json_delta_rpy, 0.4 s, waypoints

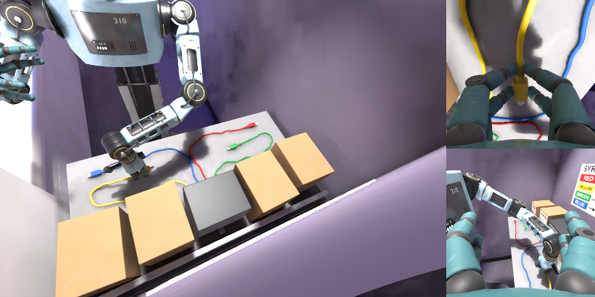R 353 -167 1307, -4 100 -7, 100 4 -2, 112, tips 19 -66 131, 19 66 131, -19 66 131, -19 -66 131. L 466 10 909, -3 12 -99, -95 -30 -1, 4, tips 19 9 132, 19 -11 132, -19 -15 130, -19 16 130. Base. Camera 845 166 1689, -48 22 -85, 21 97 13

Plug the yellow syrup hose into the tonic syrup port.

{"right": {"position": {"x": -0.2, "y": 1.2, "z": 0.2}, "rotation": {"roll": -0.1, "pitch": 0.0, "yaw": 0.0}}, "left": {"position": {"x": -20.3, "y": 102.7, "z": 44.6}, "rotation": {"roll": -3.5, "pitch": -9.8, "yaw": -15.5}, "grip": 0.00, "thumb": {"thumb_x": -0.1, "thumb_y": -36.9, "thumb_z": -27.9}, "index": {"index_x": 0.0, "index_y": 48.4, "index_z": -46.6}, "middle": {"middle_x": 0.0, "middle_y": 46.9, "middle_z": -39.8}, "ring": {"ring_x": 0.0, "ring_y": -46.4, "ring_z": -38.9}}, "base": {"forward": 0.1, "left": -0.1, "turn_left": 0.0}}
